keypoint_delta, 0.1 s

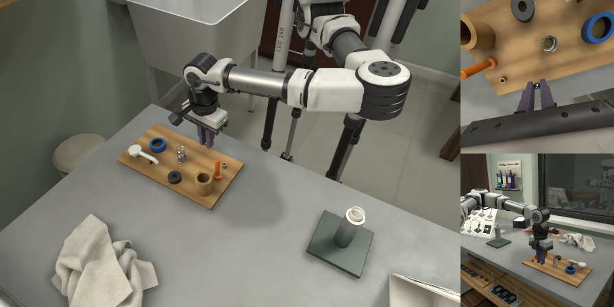R -58 630 602, 0 100 0, -81 0 59, 13. Base. Camera 678, 1 75 66, 100 -1 0

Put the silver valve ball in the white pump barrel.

R504471496496500503504500498 B500500500
